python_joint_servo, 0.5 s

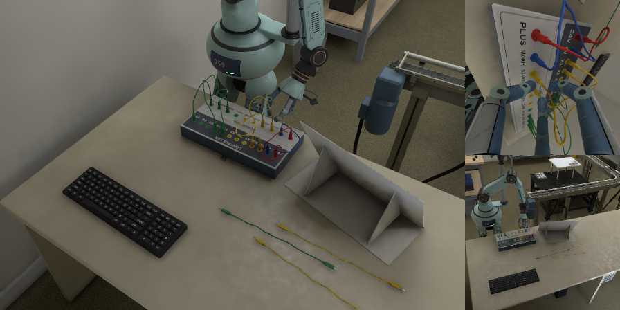R joints -71 45 121 104 -43 -13, 252 337 117, 56 -21 -80, 72 -35 60, 26, tips 0 -21 147, 18 11 147, -19 11 147. Torso joints 311. Base. Camera 1336 882 1147, -58 -39 -71, -56 83 0
arm.servo_j([-1.247, 0.787, 2.119, 1.822, -0.753, -0.222])
arm.gripper.move(0.026)
arm.move_thumb(0.000, -0.021, 0.147)
arm.move_index(0.018, 0.011, 0.147)
arm.move_middle(-0.019, 0.011, 0.147)
torso.move(0.311)
base.move(0.000, 0.000, 0.000)

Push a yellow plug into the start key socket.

arm.servo_j([-1.105, 0.594, 2.160, 1.798, -0.623, -0.120])
arm.move_thumb(0.000, -0.020, 0.146)
arm.move_index(0.018, 0.010, 0.147)
arm.move_middle(-0.019, 0.010, 0.147)
